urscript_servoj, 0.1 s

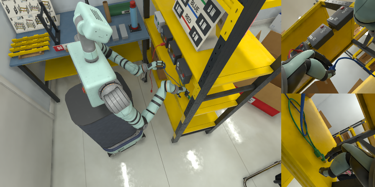R joints 17 13 -16 106 6 -91 58, 512 -239 799, 15 -26 -95, 96 -20 21, 28, tips 13 19 104, 18 60 105, 3 60 105. L joints 28 26 -60 107 89 55 -95, 477 -18 917, 85 -37 -38, -35 15 -93, 9, tips 14 -30 104, 18 -52 105, 4 -52 105. Torso joints 245. Base. Camera 9 -619 1829, 21 46 -86, 88 -48 -5
servoj([0.3006, 0.2317, -0.2706, 1.8549, 0.1101, -1.5931, 1.0114]) # right
rq_move(166) # right
set_thumb([0.013, 0.019, 0.104]) # right
set_index([0.018, 0.060, 0.105]) # right
set_middle([0.003, 0.060, 0.105]) # right
servoj([0.4954, 0.4490, -1.0473, 1.8669, 1.5461, 0.9561, -1.6545]) # left
rq_move(226) # left
set_thumb([0.014, -0.030, 0.104]) # left
set_index([0.018, -0.052, 0.105]) # left
set_middle([0.004, -0.052, 0.105]) # left
set_torso([0.245])
set_base([0.000, 0.000, 0.0000])

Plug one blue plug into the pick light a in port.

servoj([0.3600, 0.2166, -0.2409, 1.7860, 0.1392, -1.6479, 1.0016]) # right
rq_move(167) # right
set_thumb([0.012, 0.019, 0.104]) # right
set_index([0.018, 0.059, 0.105]) # right
set_middle([0.003, 0.061, 0.105]) # right
servoj([0.4950, 0.4499, -1.0467, 1.8705, 1.5477, 0.9560, -1.6571]) # left
rq_move(255) # left
set_thumb([0.014, -0.041, 0.100]) # left
set_index([0.018, -0.044, 0.103]) # left
set_middle([0.003, -0.049, 0.103]) # left
set_base([0.000, 0.000, 0.0002])
